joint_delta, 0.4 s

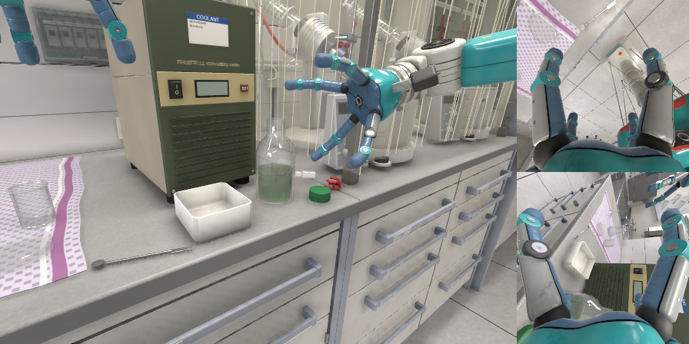R joints 18 89 -28 107 -20 49 152, 422 -317 197, 29 90 -33, 87 -10 49, 126, tips 0 -89 113, 89 0 113, 0 89 113, -89 0 113. L joints 107 26 -71 82 -73 96 -10, 418 -12 274, 0 0 -100, 0 -100 0, 126, tips 0 73 123, 73 0 123, 0 -73 123, -73 0 123. Torso joints 512. Camera 154 -51 247, 79 -51 -33, -54 -84 0

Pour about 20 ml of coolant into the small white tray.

R409447543511603405478500t500500500i500500500m500500500r500500500
